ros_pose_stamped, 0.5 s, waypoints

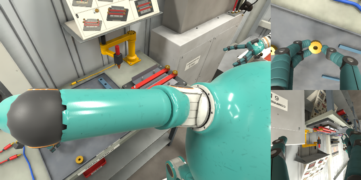R 398 -284 152, 26 79 -56, -95 31 0, 126, tips 0 -75 146, 12 74 147, -12 74 147. L 219 678 51, -1 0 -100, 80 60 -1, 20, tips 0 20 145, 12 -19 147, -12 -16 146. Base. Camera -146 431 683, 64 -20 -74, -29 -96 0
right_pose: {position: {x: 0.3976, y: -0.2836, z: 0.1516}, orientation: {x: -0.517, y: 0.714, z: 0.276, w: 0.382}}
right_gripper: {position: 0.1261}
right_thumb: {thumb_x: 0.0000, thumb_y: -0.0749, thumb_z: 0.1456}
right_index: {index_x: 0.0115, index_y: 0.0737, index_z: 0.1467}
right_middle: {middle_x: -0.0115, middle_y: 0.0737, middle_z: 0.1467}
left_pose: {position: {x: 0.2189, y: 0.6776, z: 0.0512}, orientation: {x: -0.449, y: -0.894, z: 0.005, w: 0.005}}
left_gripper: {position: 0.0203}
left_thumb: {thumb_x: 0.0000, thumb_y: 0.0200, thumb_z: 0.1452}
left_index: {index_x: 0.0115, index_y: -0.0186, index_z: 0.1467}
left_middle: {middle_x: -0.0115, middle_y: -0.0162, middle_z: 0.1461}
base: {forward: 0.0000, left: 0.0000, turn_left: 0.000}

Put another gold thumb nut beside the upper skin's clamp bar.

right_pose: {position: {x: 0.3977, y: -0.2837, z: 0.1513}, orientation: {x: -0.517, y: 0.715, z: 0.277, w: 0.381}}
right_index: {index_x: 0.0115, index_y: 0.0736, index_z: 0.1468}
right_middle: {middle_x: -0.0115, middle_y: 0.0736, middle_z: 0.1468}
left_pose: {position: {x: 0.3100, y: 0.5132, z: 0.0789}, orientation: {x: -0.210, y: -0.978, z: 0.003, w: -0.001}}
left_gripper: {position: 0.0054}
left_thumb: {thumb_x: 0.0000, thumb_y: 0.0042, thumb_z: 0.1392}
left_index: {index_x: 0.0115, index_y: -0.0040, index_z: 0.1411}
left_middle: {middle_x: -0.0115, middle_y: -0.0056, middle_z: 0.1422}
